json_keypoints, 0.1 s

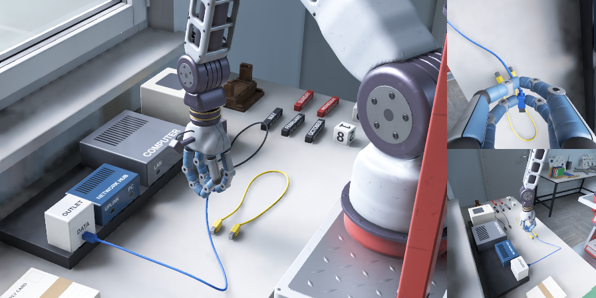R 631 -193 826, -8 3 -100, 97 -25 -8, 0, tips 18 -7 144, 18 2 142, -18 11 145, -18 -12 145. Base. Camera 20 898 1661, 40 -76 -51, -88 -48 2
{"arm": {"points": [640.3, -197.3, 945.7, 621.3, -190.7, 826.9, 640.6, -195.6, 825.2], "thumb": [18.4, -7.0, 143.8], "index": [18.4, 1.9, 142.3], "middle": [-18.4, 11.0, 145.1], "ring": [-18.4, -12.3, 145.3]}, "base": [0.0, 0.0, 0.000]}

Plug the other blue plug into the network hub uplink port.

{"arm": {"points": [647.6, -187.1, 947.7, 628.0, -182.0, 829.0, 648.4, -183.9, 827.3], "thumb": [18.4, 20.7, 124.1], "index": [18.4, -34.2, 112.3], "middle": [-18.4, -33.6, 110.8], "ring": [-18.4, 32.9, 110.9]}, "base": [0.1, -0.2, 0.000]}
